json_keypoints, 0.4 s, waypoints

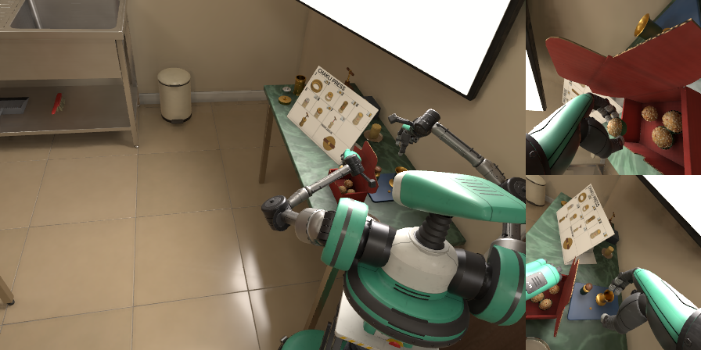R 596 79 1052, 0 0 -100, 99 12 0, 45, tips 15 17 125, 24 77 125, 7 77 126, -10 40 66, -21 39 59. L 607 254 864, 29 38 -88, -94 30 -19, 32, tips 15 -22 124, 24 -71 125, 6 -69 125, -10 -43 56, -22 -42 51. Base. Camera -661 261 1920, 70 19 -68, 34 -94 10
{"right": {"points": [595.8, 79.0, 1171.8, 563.9, 75.0, 1051.6, 628.8, 83.1, 1051.9], "thumb": [15.4, 16.7, 124.7], "index": [24.0, 77.3, 125.5], "middle": [6.6, 76.8, 125.7], "ring": [-10.1, 40.2, 66.0], "little": [-21.3, 38.7, 59.1]}, "left": {"points": [571.8, 207.9, 969.4, 582.5, 261.4, 859.3, 631.6, 245.8, 869.1], "thumb": [14.9, -22.3, 123.8], "index": [23.9, -70.8, 125.1], "middle": [5.8, -68.5, 124.9], "ring": [-9.9, -42.8, 56.1], "little": [-21.8, -41.6, 51.2]}, "base": [0.0, 0.0, 0.000]}

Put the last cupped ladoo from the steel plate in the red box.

{"right": {"points": [595.8, 78.9, 1171.1, 564.0, 75.0, 1051.0, 628.6, 83.0, 1051.3], "thumb": [15.5, 16.8, 124.7], "index": [23.9, 76.5, 125.5], "ring": [-10.1, 40.1, 65.8], "little": [-21.2, 38.7, 59.2]}, "left": {"points": [572.0, 205.8, 938.0, 588.9, 257.2, 829.2, 624.6, 245.7, 836.0], "thumb": [15.1, -29.6, 122.3], "index": [23.2, -66.7, 124.3], "middle": [5.8, -65.5, 123.8], "ring": [-10.1, -42.6, 56.6], "little": [-21.4, -41.6, 51.2]}, "base": [0.6, 0.0, 0.000]}
